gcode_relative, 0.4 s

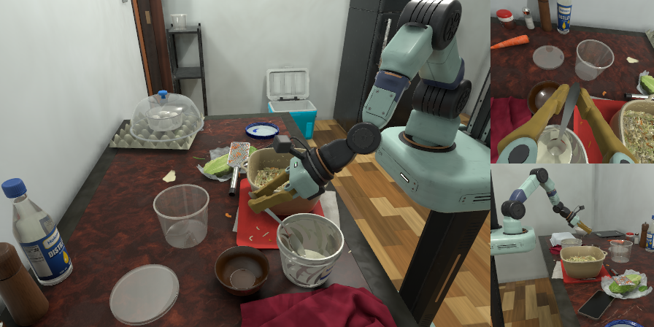R 467 120 916, 76 -16 -63, -25 -97 -6, 12. Camera 534 583 1281, -8 -85 -51, -100 10 -1

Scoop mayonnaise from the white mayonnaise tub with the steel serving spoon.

G91 G1 X1.8 Y1.3 Z-7.2 A0.1 B0.4 C0.7 S0.0
